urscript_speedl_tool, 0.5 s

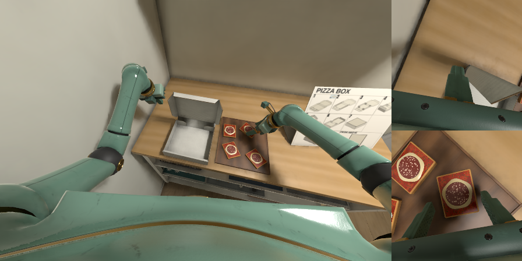R 310 580 394, -29 91 30, 73 0 68, 80. L -175 460 475, 15 91 38, 99 -15 -4, 0. Base. Camera 1512, 0 83 55, 100 0 0

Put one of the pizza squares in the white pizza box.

speedl(in_tool([0.000, 0.000, 0.026, 0.00, 0.00, 0.00]), a=5) # right
rq_move(69) # right
speedl(in_tool([0.000, 0.000, 0.000, 0.00, 0.00, 0.00]), a=5) # left
rq_move(254) # left
set_base([0.000, 0.000, 0.000])
